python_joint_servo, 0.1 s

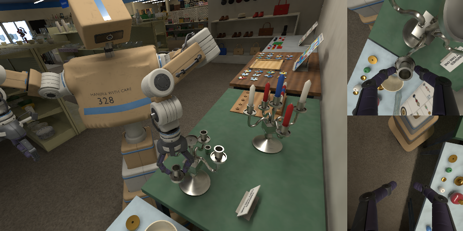R joints 146 52 -122 133 -77 31 115, 288 -326 261, 0 0 -100, 62 78 1, 36, tips 0 -27 146, 0 26 146. L joints 115 12 -116 84 -71 25 61, 441 165 183, 0 0 -100, 18 98 0, 39, tips 0 28 146, 0 -28 146. Torso joints 481. Base. Camera 824 133 637, -84 11 -53, 20 97 -12
right.servo_j([2.545, 0.900, -2.136, 2.327, -1.350, 0.543, 1.999])
right.gripper.move(0.036)
right.move_thumb(0.000, -0.027, 0.146)
right.move_index(0.000, 0.026, 0.146)
left.servo_j([2.004, 0.210, -2.028, 1.463, -1.246, 0.429, 1.056])
left.gripper.move(0.039)
left.move_thumb(0.000, 0.028, 0.146)
left.move_index(0.000, -0.028, 0.146)
torso.move(0.481)
base.move(0.000, 0.000, 0.000)

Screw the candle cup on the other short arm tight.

right.servo_j([2.544, 0.900, -2.136, 2.327, -1.349, 0.542, 1.999])
right.move_index(0.000, 0.027, 0.146)
left.servo_j([2.002, 0.208, -2.031, 1.459, -1.245, 0.431, 1.516])
left.gripper.move(0.040)
